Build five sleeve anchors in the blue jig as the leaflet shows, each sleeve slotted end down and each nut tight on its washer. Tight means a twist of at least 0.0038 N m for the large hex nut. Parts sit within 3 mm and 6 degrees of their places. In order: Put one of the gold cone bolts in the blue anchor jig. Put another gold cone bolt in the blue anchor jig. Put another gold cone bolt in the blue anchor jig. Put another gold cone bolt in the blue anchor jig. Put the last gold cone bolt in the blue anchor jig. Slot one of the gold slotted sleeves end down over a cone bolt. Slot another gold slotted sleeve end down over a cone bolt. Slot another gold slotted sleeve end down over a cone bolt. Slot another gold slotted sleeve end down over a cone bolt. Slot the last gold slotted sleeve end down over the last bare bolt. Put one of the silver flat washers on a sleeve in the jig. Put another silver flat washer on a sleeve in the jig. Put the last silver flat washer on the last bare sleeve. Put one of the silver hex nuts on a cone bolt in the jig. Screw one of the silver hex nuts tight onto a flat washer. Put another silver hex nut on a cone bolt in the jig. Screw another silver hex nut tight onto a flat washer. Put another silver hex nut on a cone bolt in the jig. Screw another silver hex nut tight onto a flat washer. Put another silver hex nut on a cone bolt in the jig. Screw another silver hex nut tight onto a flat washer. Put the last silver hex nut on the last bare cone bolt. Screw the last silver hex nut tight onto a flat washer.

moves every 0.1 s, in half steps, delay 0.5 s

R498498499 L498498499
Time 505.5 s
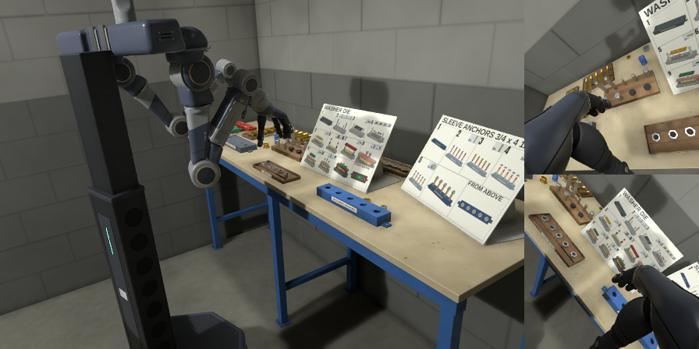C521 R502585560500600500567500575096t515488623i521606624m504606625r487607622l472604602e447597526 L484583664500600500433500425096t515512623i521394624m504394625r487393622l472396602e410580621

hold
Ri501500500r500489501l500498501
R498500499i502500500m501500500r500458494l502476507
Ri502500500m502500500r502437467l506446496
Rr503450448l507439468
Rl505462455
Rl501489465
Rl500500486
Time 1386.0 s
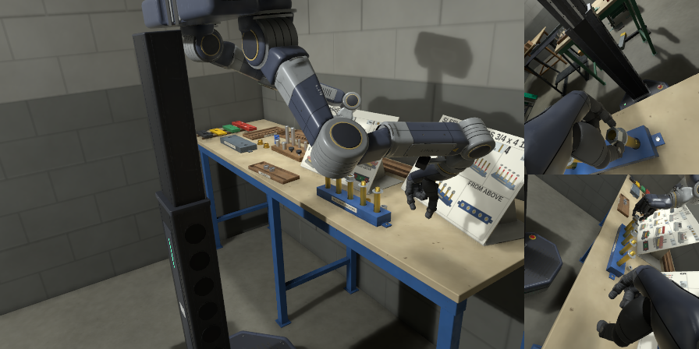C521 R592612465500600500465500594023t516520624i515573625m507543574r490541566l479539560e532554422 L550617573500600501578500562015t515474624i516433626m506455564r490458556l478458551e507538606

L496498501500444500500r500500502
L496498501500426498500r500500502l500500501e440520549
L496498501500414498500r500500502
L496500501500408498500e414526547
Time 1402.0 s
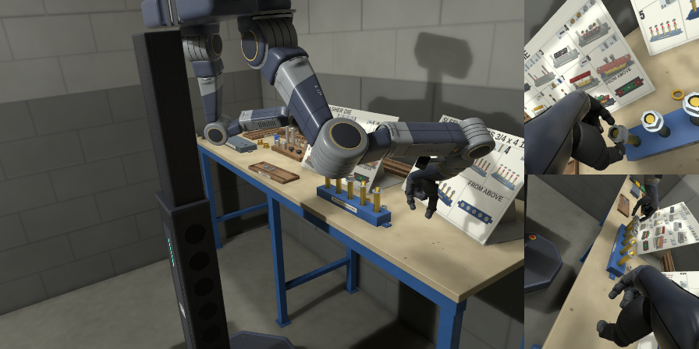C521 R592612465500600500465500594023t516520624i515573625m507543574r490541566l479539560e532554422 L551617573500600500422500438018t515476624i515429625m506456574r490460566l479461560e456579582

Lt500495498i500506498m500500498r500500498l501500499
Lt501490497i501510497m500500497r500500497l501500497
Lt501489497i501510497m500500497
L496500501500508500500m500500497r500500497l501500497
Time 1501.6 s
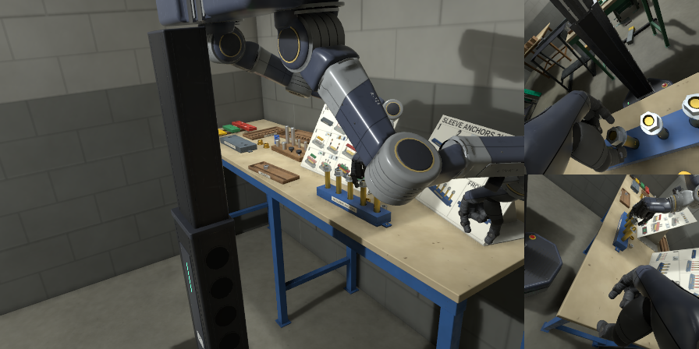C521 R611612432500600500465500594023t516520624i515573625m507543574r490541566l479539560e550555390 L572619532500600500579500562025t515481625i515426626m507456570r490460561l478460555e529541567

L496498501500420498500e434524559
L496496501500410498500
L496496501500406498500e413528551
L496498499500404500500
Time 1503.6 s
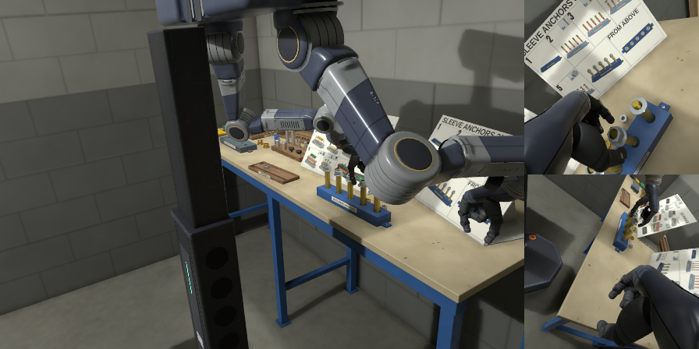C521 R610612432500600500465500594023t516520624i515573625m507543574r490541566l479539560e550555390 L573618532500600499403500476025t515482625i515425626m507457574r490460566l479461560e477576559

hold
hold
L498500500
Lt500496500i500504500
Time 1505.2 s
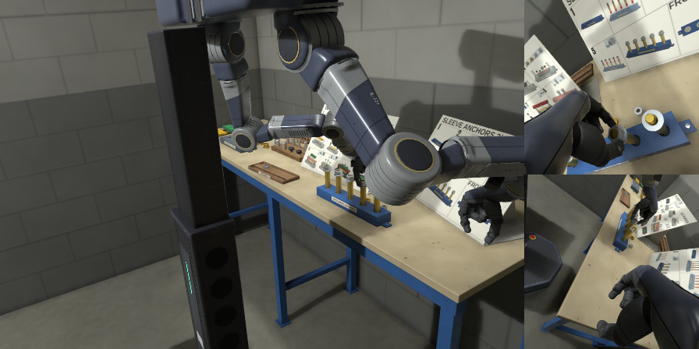C521 R611612432500600500465500594023t516520624i515573625m507543574r490541566l479539560e550555390 L573618532500600501421500438010t515471624i515435626m507457574r490460566l479461560e483578554

L496502501498556500500m500500497r500500497l500500498e466496522
L496502501498564500500m500500497r500499497l500500498
L496502501500566500500e490474564
L498502500500564500500m500500497r500499498l500499498
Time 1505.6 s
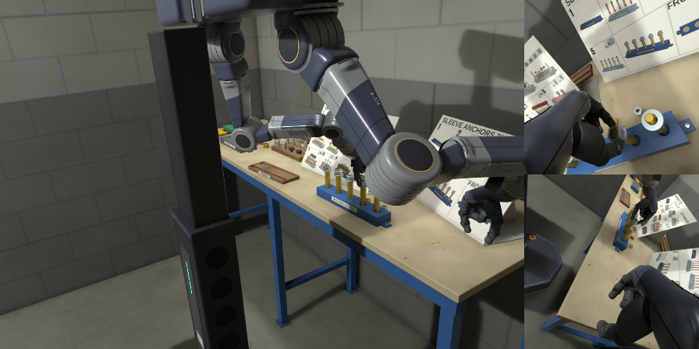C521 R611612432500600500465500594023t516520624i515573625m507543574r490541566l479539560e550555390 L573618532499600501418500443008t515469624i516437625m507457571r490460563l479461557e481578554

L498504500498564500500
L496504501498566500500m500499497r500499498l500499498
L494504499499566502500
L494506499499566502500
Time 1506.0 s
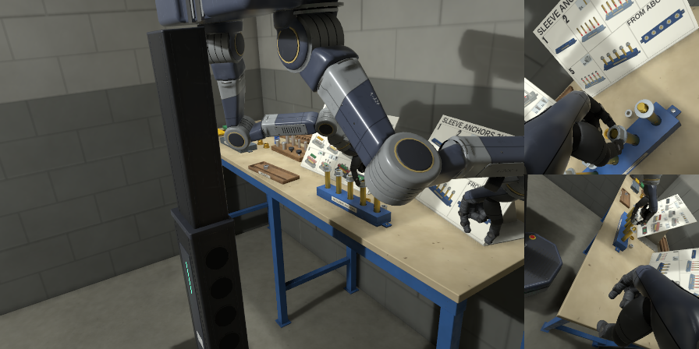C521 R610612432500600500465500594023t516520624i515573625m507543574r490541566l479539560e550555390 L573618532500600501402500483008t515470624i515437625m507457567r490459559l479460554e476575563

L496506499498566500500m500499499r499499499l500499499
L496506501500566502500
L496508501500566502500
L496508501500568502500t497480493r500499500
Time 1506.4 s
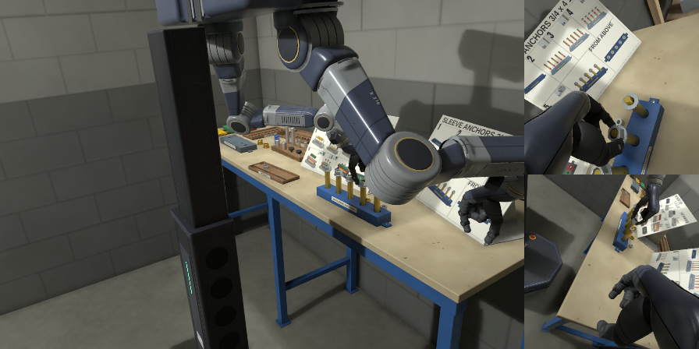C521 R611612433500600500465500594023t516520624i515573625m507543574r490541566l479539560e550555390 L573619532500600501403500526008t517470624i515437625m507456564r490459557l479459552e479567577

L496508499500568502500
L496506499499568502500
L494506499499568502500
L496506499500560502500e557486479
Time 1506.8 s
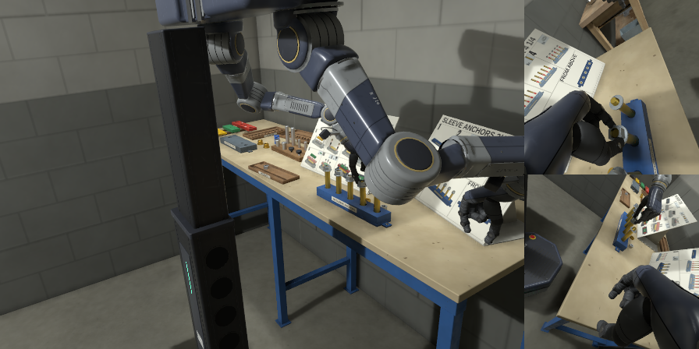C521 R611612433500600500465500594023t516520624i515573625m507543574r490541566l479539560e550555390 L573619532500600501427499569005t518468624i516439624m507455562r490458556l478458551e489552589

L496506499500546502500
L496506499500530502500
hold
Lt496481493
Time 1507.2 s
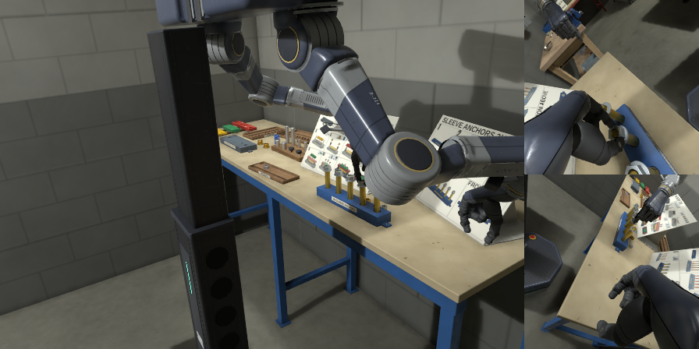C521 R610612432500600500465500594023t516520624i515573625m507543574r490541566l479539560e550555390 L573619532500600500470500595005t518467624i516439624m507455562r490457556l478458551e500549588

L494506499
hold
hold
hold
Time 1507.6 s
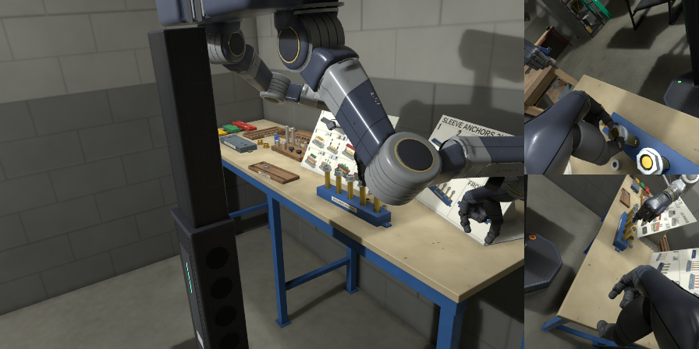C521 R611613432500600500465500594023t516520624i515573625m507543574r490541566l479539560e550555390 L573619532500600500504500600005t518467624i516439624m507455562r490457556l478458551e509547584

hold
L494504499
L494502499502502500500t498485495i503515495
Lt499495499i501505499
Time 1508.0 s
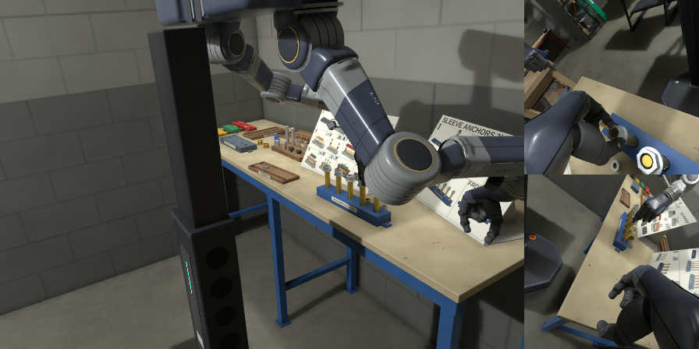C521 R610612432500600500465500594023t516520624i515573625m507543574r490541566l479539560e550555390 L573619532500600500505500600005t517467624i516439624m507455562r490457556l478458551e509547584

L496502499t501501500i500499500
Lt501502500i500498500
Lt501503500i500497500
Lt500504500i500497500
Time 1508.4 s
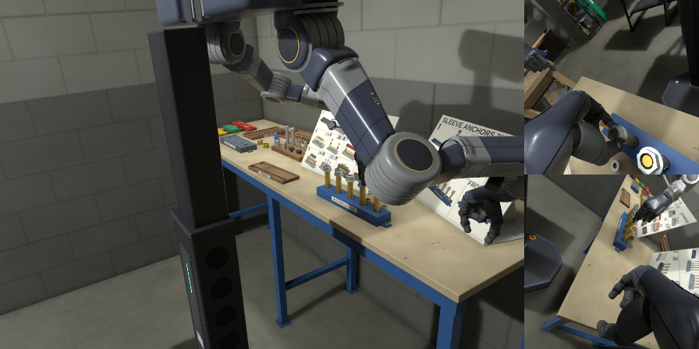C521 R611612432500600500465500594023t516520624i515573625m507543574r490541566l479539560e550555390 L573619532500600500505500600005t516467624i516439624m507455562r490457556l478458551e509547584

Lt499510500i500491500m500501505r500502503l500502504
Lt499508500m500502507r500501503l500501503
Lm499501508r500502506l501502506
Lt499502500m499500506r500501503l500501503
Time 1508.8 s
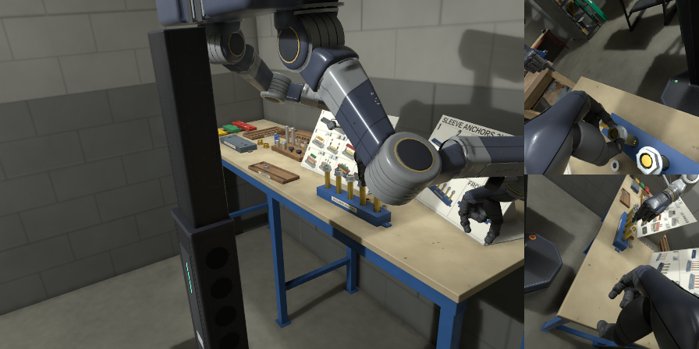C521 R611612432500600500465500594023t516520624i515573625m507543574r490541566l479539560e550555390 L572619532500600501506499600009t517470624i515436625m507455562r490457556l478458551e509547584

L498498500i500500501m500500505r500500502l500500503
L498494500m500500503r500500502l500500502
L498490500r500501505l501501503
L497482503
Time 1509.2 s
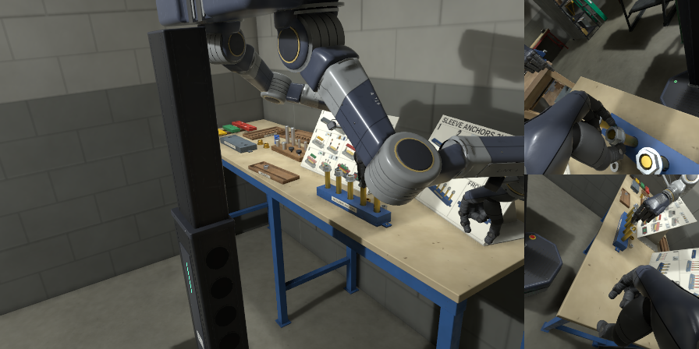C521 R611612432500600500465500594023t516520624i515573625m507543574r490541566l479539560e550555390 L572619532500600501506499600020t516478624i515429625m507456567r490458558l478459553e509547584

L493476504
L487474513500496500500
L481474525500490500500e475488524
L472476539500486500500
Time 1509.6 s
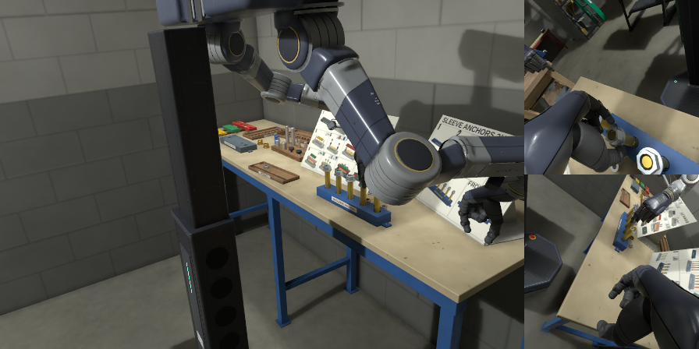C521 R611612433500600500465500594023t516520624i515573625m507543574r490541566l479539560e550555390 L573618532500600501506499600023t515480624i515427626m506457574r490459563l478460558e509546584

L463480554498482500500
L454488566498476500500e427498531
L449494573500472500500
L447496580500472500500
